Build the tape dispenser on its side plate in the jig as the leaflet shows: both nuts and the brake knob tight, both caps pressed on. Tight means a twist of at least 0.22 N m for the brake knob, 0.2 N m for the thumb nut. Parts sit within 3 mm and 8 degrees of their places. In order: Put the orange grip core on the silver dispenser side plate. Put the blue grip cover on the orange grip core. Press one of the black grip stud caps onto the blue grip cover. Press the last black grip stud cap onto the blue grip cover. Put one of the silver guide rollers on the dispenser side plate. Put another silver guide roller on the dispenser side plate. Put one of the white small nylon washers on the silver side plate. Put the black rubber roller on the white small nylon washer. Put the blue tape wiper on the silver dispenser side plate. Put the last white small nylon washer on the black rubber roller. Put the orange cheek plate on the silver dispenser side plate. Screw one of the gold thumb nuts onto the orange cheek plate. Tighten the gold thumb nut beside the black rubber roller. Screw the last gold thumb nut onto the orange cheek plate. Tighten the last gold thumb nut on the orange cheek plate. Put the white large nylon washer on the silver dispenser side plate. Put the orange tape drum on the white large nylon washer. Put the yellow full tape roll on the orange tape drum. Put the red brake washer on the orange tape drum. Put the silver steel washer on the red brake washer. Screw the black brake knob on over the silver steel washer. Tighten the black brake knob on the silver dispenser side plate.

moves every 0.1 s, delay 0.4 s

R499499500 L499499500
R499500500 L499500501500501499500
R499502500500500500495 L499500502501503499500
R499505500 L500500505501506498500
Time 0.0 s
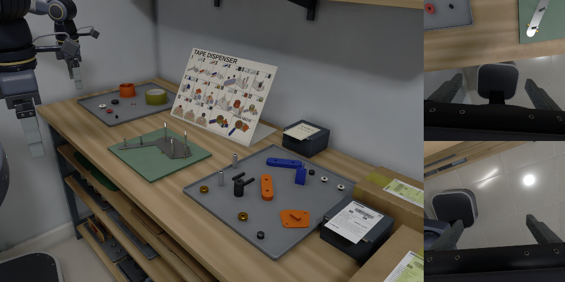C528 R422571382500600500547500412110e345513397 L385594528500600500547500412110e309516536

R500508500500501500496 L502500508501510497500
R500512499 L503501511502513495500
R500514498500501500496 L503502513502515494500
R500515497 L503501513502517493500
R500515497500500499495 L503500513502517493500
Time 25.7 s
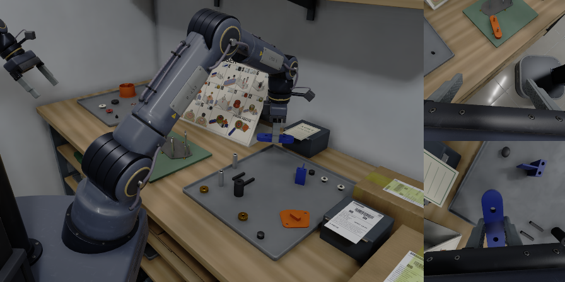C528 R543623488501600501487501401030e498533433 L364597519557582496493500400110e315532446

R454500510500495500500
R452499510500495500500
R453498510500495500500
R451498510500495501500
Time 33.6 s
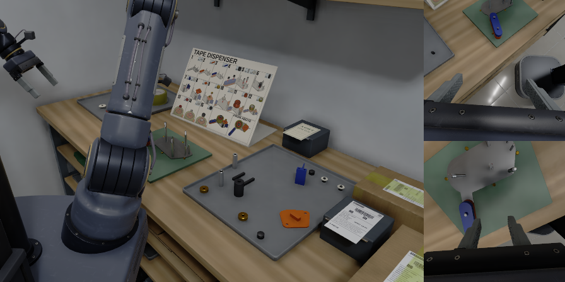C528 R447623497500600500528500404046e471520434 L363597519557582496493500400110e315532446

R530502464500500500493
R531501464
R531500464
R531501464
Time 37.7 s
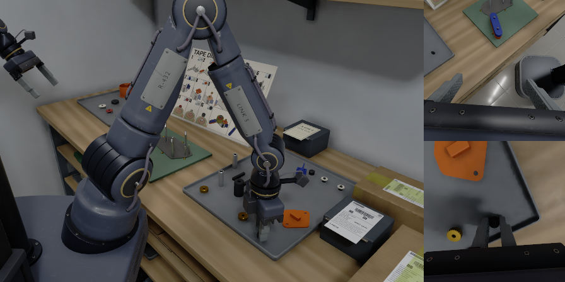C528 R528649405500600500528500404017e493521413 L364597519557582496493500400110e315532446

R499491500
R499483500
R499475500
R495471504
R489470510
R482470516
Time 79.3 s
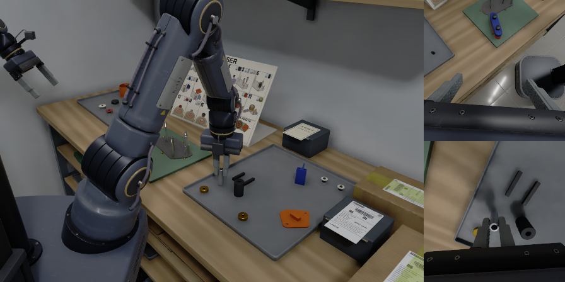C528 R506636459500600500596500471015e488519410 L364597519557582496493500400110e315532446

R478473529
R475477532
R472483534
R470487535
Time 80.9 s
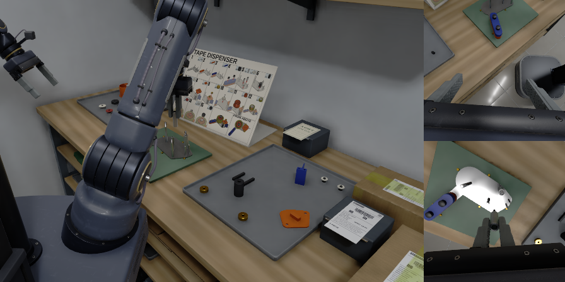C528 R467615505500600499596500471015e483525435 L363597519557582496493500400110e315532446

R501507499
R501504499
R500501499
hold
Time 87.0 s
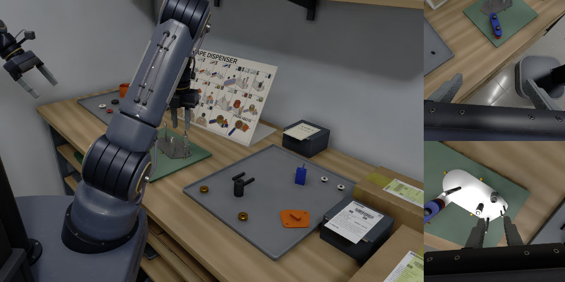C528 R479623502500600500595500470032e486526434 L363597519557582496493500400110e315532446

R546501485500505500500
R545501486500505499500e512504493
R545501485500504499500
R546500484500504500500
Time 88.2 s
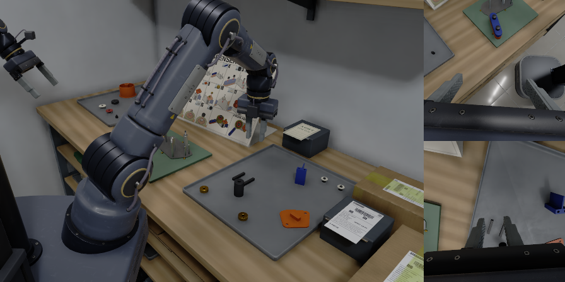C528 R540624480499600500587501451036e500529422 L364597519557582496493500400110e315532446

R546500482500505499500
R544501482500505499503
R541504485500504500500
R539511486500503500500
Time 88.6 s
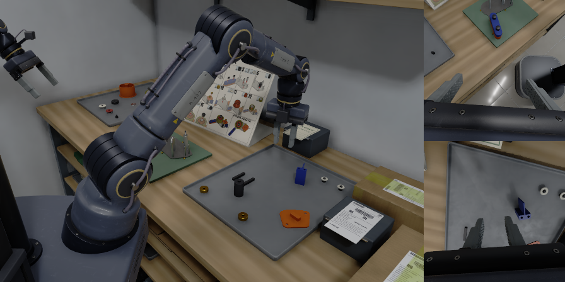C528 R558624473499600500584501446036e507535423 L364597519557582496493500400110e315532446

R534520489501502499500
R525524491500501499503
R516525493500501499495
R508522496
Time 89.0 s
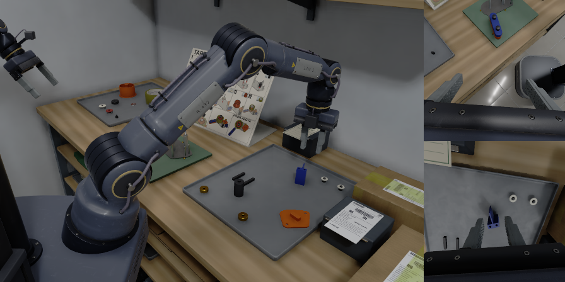C528 R576627467499600500581501441036e515545424 L364597519557582496493500400110e315532446

R504519498
R501517500
R500516500
R500515500
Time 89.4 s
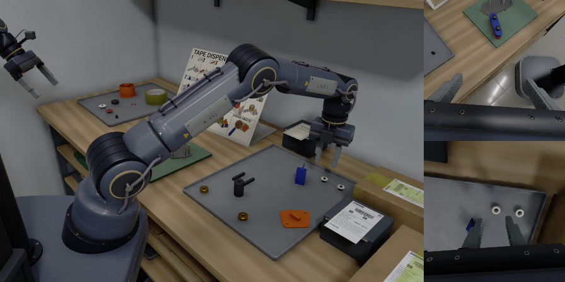C528 R584638464500600500580500440034e520554425 L364597519557582496493500400110e315532446

R499513499
R499509499
R498506499
R498503499
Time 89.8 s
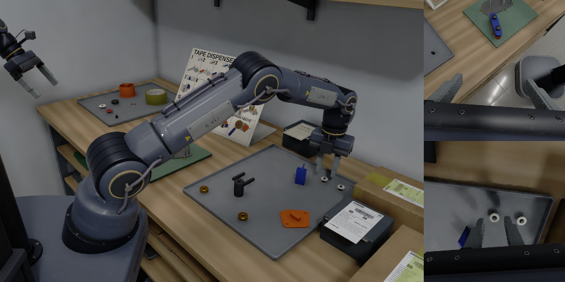C528 R584644464500600500580500440034e522558426 L364597519557582496493500400110e315532446

hold
hold
hold
hold
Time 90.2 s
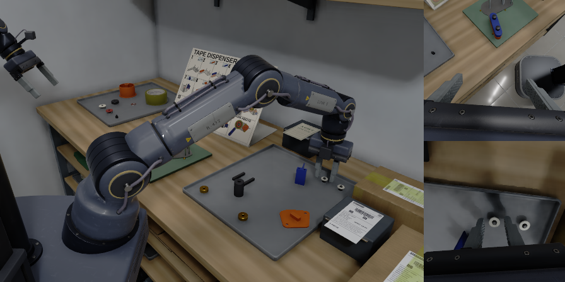C528 R584648464500600500580500440034e522559427 L364597519557582496493500400110e315532446

R499500498500500500495
R499501498500500500475
hold
hold
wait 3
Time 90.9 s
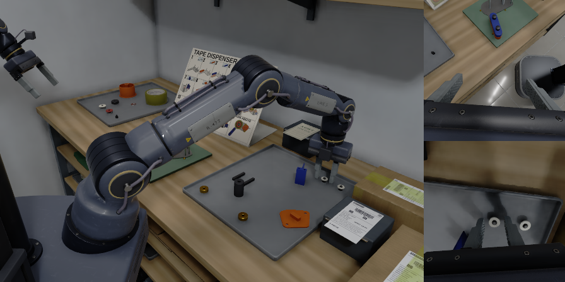C528 R584648464500600500580500440030e522559427 L364597519557582496493500400110e315532446

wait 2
R499498499
R499496498
R499493498
R499490499
R499483499
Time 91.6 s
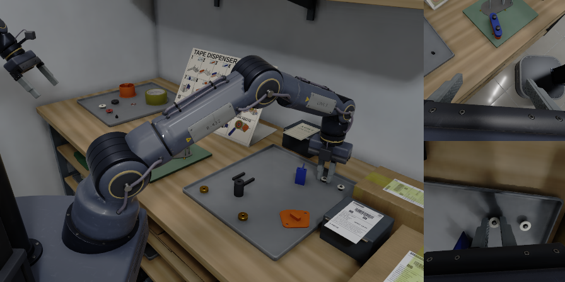C528 R584648464500600500580500440019e522559426 L364597519557582496493500400110e315532446

R498475499
R496468500e495486494
R492465502
R484464504
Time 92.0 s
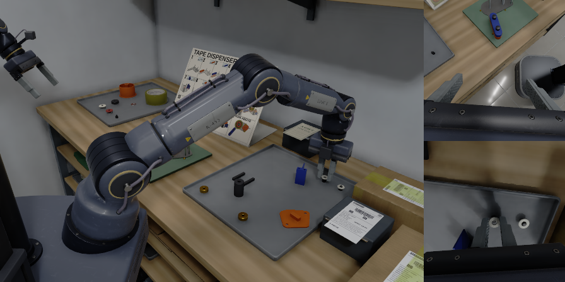C528 R584646464500600500580500440019e521557426 L364597519557582496493500400110e315532446

R475466507
R466472508
R460477509
R455484510
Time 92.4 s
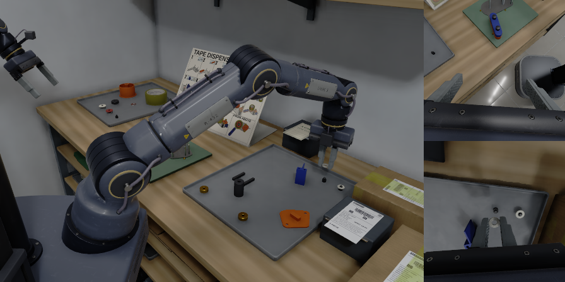C528 R581631465500600500580500440019e518549424 L364597519557582496493500400110e315532446

R452491511
R451496511
R449498512
R450499512
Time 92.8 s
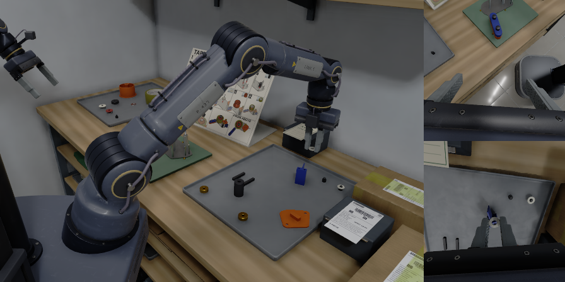C528 R565622469500600500580500440019e508536421 L364597519557582496493500400110e315532446

R450499512
R451500511
R451500511
R452499510
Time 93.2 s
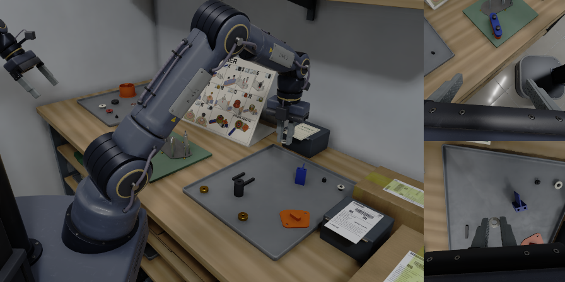C528 R544621475500600500580500440019e500528420 L364597519557582496493500400110e315532446

R453497508
R452497509
R452498511
R451498512
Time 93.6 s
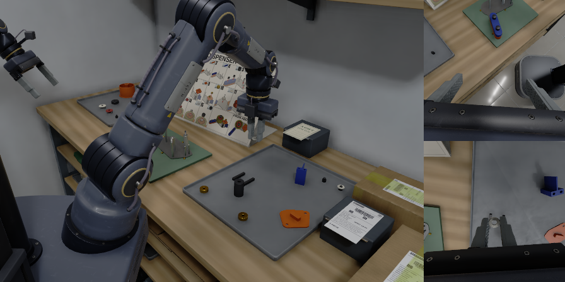C528 R524621480500600500580500440019e494524419 L364597519557582496493500400110e315532446

R452498512
R452499512
R450499512e495502510
R451499511
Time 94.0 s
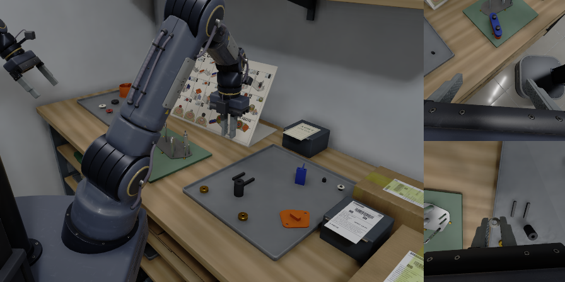C528 R504620485500600500580500440018e489521419 L364597519557582496493500400110e315532446

R452499511
R456499513
R462501513
R472504509
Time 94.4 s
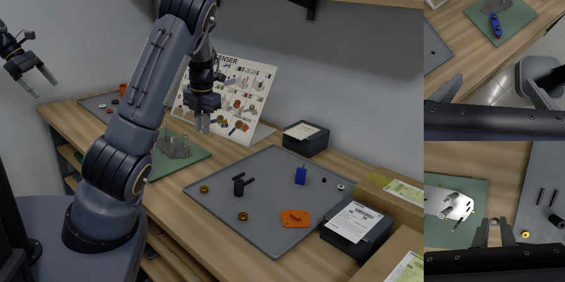C528 R484620490500600500580499440018e487521423 L363597519557582496493500400110e315532446

R483507504
R493509501
R497511500
R500510499
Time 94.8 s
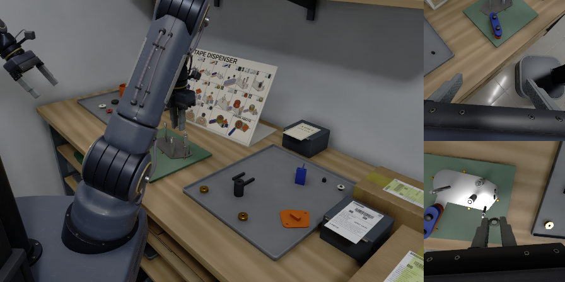C528 R468621495500600499580499440018e483523430 L363597519557582496493500400110e315532446

R501508498
R501506498
R500504499
hold
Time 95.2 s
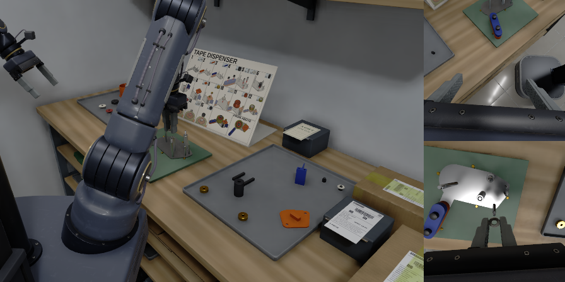C528 R466625496500600500580500440019e483524432 L363597519557582496493500400110e315532446

hold
hold
R500501499
R500503499
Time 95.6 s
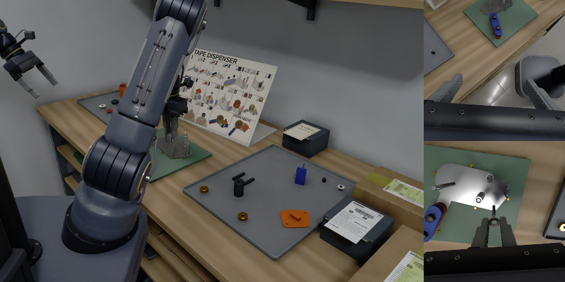C528 R466627496500600500580500440018e483524433 L363597519557582496493500400110e315532446

R500505499
R500505499
R500505500
R499505500
R500505500
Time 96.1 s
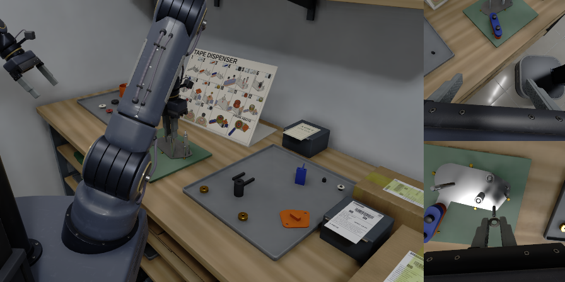C528 R466629496500600500580500440018e483525434 L363597519557582496493500400110e315532446

R500505499
R500505499
R500505499
R500504500
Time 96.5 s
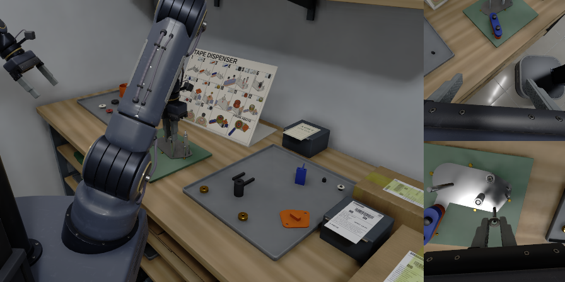C528 R466631496500600500580500440018e483526435 L363597519557582496493500400110e315532446

hold
R500501499
hold
hold
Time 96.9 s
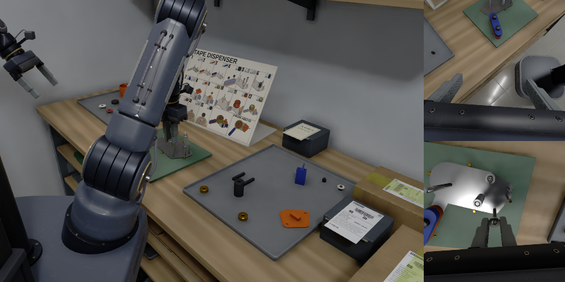C528 R466633496500600500580500440018e483526437 L363597519557582496493500400110e315532446

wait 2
R501500499
hold
R500502499
R500503499
R500504499
R501503499
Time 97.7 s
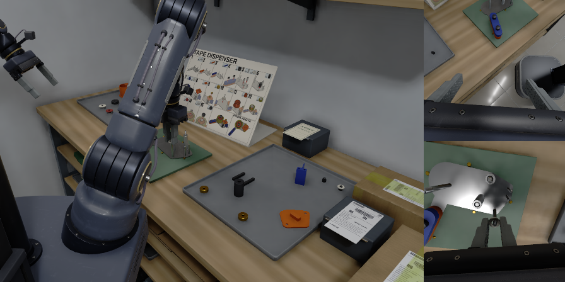C528 R466634496500600500580500440018e483526437 L363597519557582496493500400110e315532446

R501503499
R501503499
R500503499
R500502499
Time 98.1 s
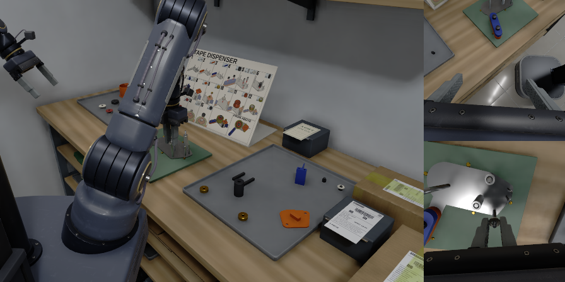C528 R466635496500600500580500440018e483527438 L363597519557582496493500400110e315532446

hold
hold
R500502499
R500504499
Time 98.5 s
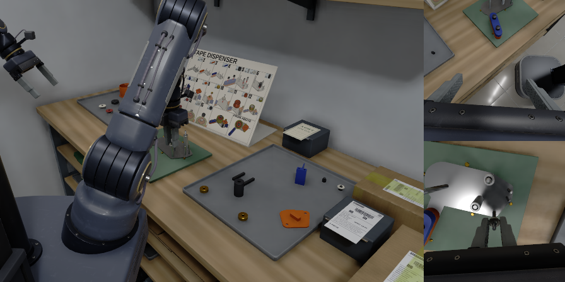C528 R466637496500600500580500440018e483528439 L363597519557582496493500400110e315532446

R499507499
R499509499
R499510499
R500510498
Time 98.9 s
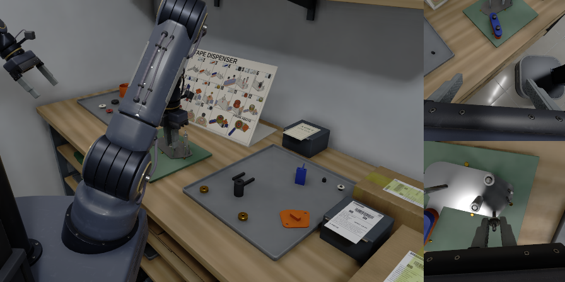C528 R466638496500600500580500440018e483528439 L363597519557582496493500400110e315532446

R500511498
R501511498
R501509499
R500506500
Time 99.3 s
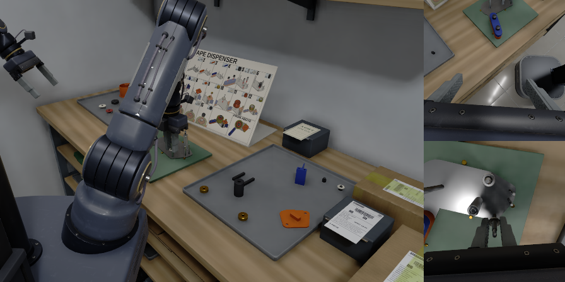C528 R466643496500600500580500440018e483529441 L363597519557582496493500400110e315532446

hold
hold
hold
R500499499501500500515
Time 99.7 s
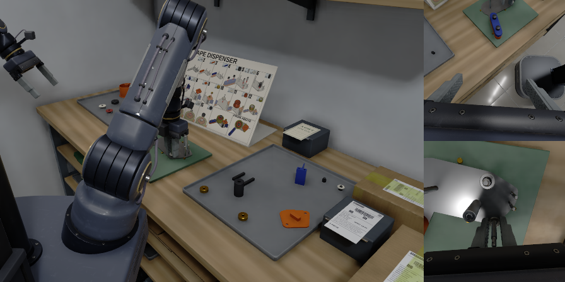C528 R466646496500600500580500440018e483531444 L363597519557582496493500400110e315532446

R500499499500500500512
hold
hold
hold
hold
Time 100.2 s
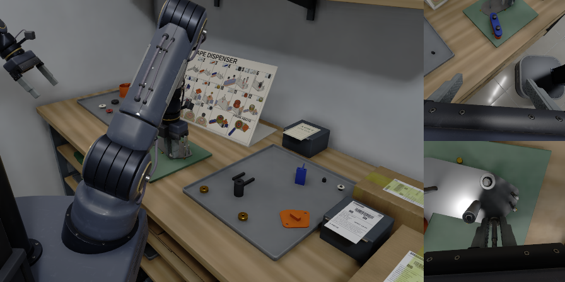C528 R466646496500600500580500440018e483531444 L363597519557582496493500400110e315532446

hold
hold
hold
hold
R500498499
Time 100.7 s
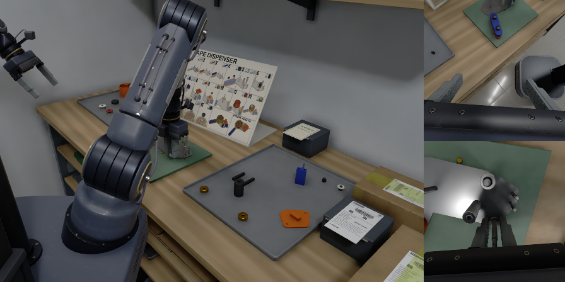C528 R466646496500600500580500440027e483531444 L363597519557582496493500400110e315532446

R500494499
R501488499
R501481499
R501474499
R501468499
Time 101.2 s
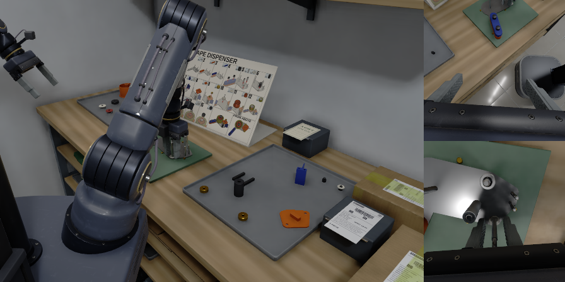C528 R466645496500600500580500440030e483531443 L363597519557582496493500400110e315532446

R505466496
R510469491
R517476484
R524483476
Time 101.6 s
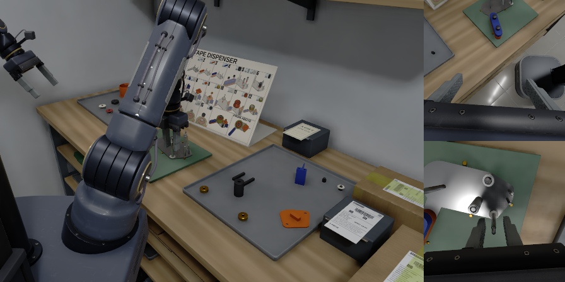C528 R467635496500600500580500440030e483527437 L363597519557582496493500400110e315532446

R530491471500500500503
R534498469
R536502469500500500506
R536503468
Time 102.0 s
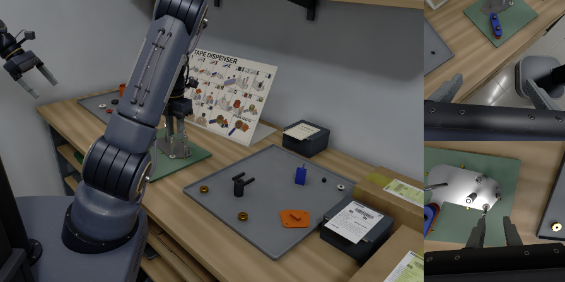C528 R473625490500600500580500440030e484522426 L363597519557582496493500400110e315532446

R536502467
R534500468
R534499467500500500504
R533499467
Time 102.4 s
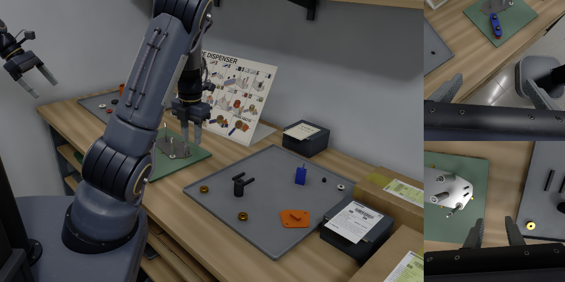C528 R488625477500600500580500440036e486519414 L363597519557582496493500400110e315532446

R534501467
R534505468
R532509470500500500503
R528513473
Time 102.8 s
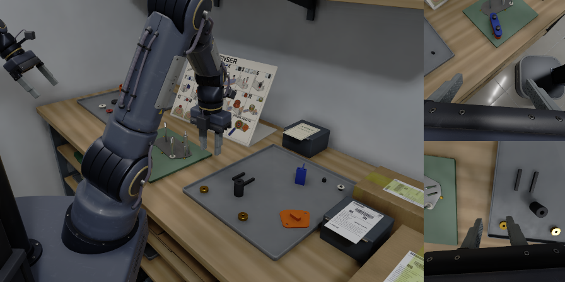C528 R503625462499600500580501440040e485517405 L363597519557582496493500400110e315532446

R519517481
R512520488
R506519494
R503517498
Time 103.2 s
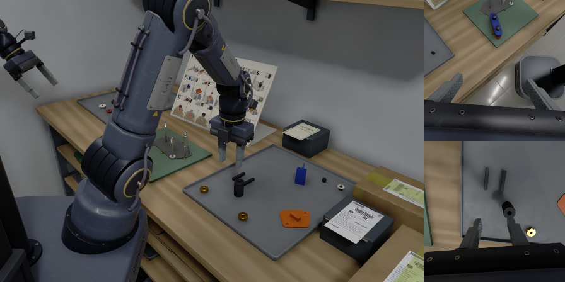C528 R516630450499600501580501440043e485516402 L364597519557582496493500400110e315532446

R501514500
R500513499
R500509499
R499507499
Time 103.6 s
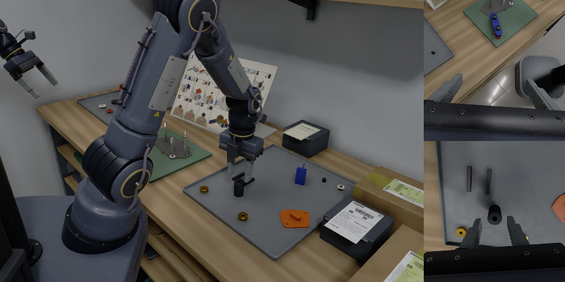C528 R518637448499600500580501440043e489519407 L364597519557582496493500400110e315532446

R499503499
hold
hold
R499501498500500500493
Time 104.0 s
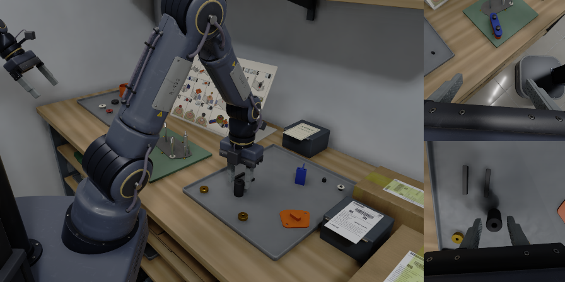C528 R518642448499600500580501440043e491520410 L364597519557582496493500400110e315532446

R498501498500500500471
hold
hold
hold
hold
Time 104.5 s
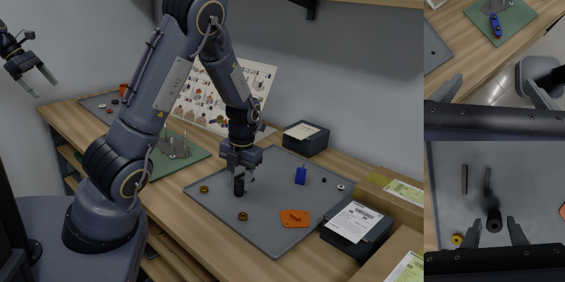C528 R518642448499600500580501440037e491520410 L364597519557582496493500400110e315532446

hold
R500496499
R500491499
R499484500
R498478500
R496473503
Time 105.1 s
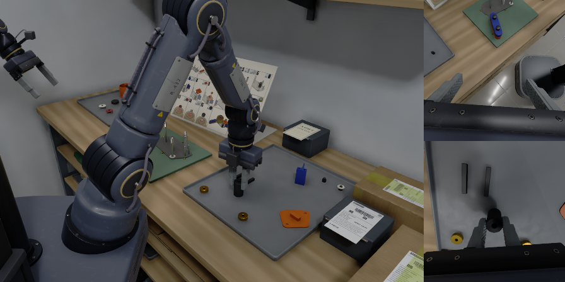C528 R518642448499600500580501440027e491520410 L364597519557582496493500400110e315532446

R493471506
R488471512
R482471516
R475473521
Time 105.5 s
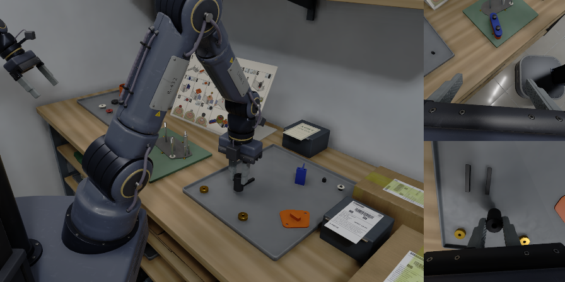C528 R517635448500600500580500440027e487517405 L364597519557582496493500400110e315532446

R471475524
R469479527500500500500
R469483528
R467489529
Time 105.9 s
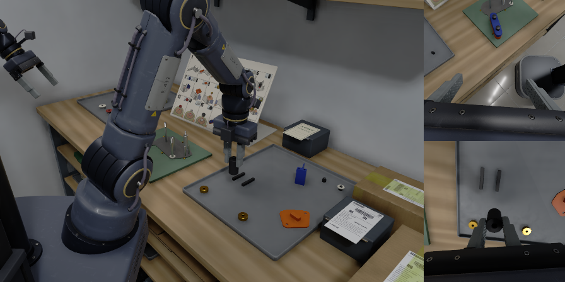C528 R512623454500600500580500440027e482515400 L364597519557582496493500400110e315532446

R466493529
R466496529
R467496529
R466496530e506506526
